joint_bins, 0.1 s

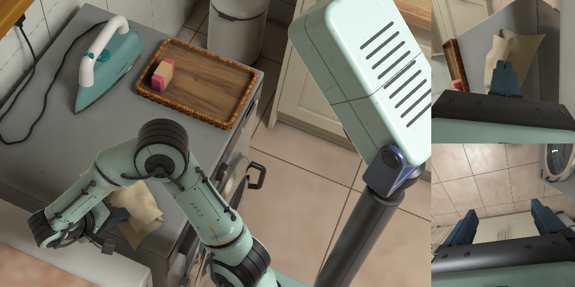R joints -38 5 -5 87 -21 92 32, 295 -105 266, 0 0 -100, 0 100 0, 94. L joints 79 9 -37 117 43 90 -78, -38 461 66, 64 -32 -70, -62 31 -72, 2. Torso joints 279. Camera -514 88 1354, 49 17 -85, 41 -91 5

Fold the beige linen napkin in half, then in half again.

128 128 128 128 128 128 128 255 130 133 128 127 129 130 124 10 128
